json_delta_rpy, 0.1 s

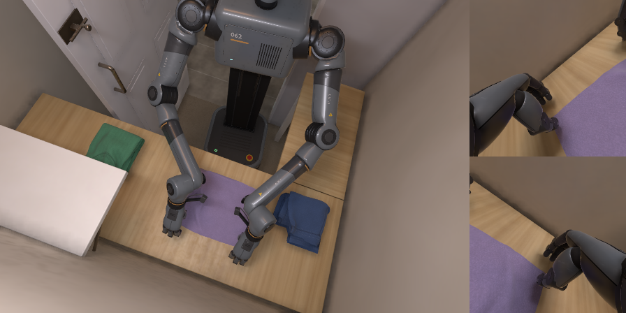R 699 -138 844, 2 5 -100, 99 -15 1, 39, tips 17 19 124, 26 74 125, 6 74 125, -15 74 121. L 736 102 844, -1 -5 -100, -98 22 0, 39, tips 17 -19 123, 26 -74 124, 6 -74 124, -15 -74 121. Base. Camera 749 6 1887, -34 1 -94, -21 97 8

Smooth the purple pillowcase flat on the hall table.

{"right": {"position": {"x": 0.5, "y": -0.2, "z": -0.1}}}
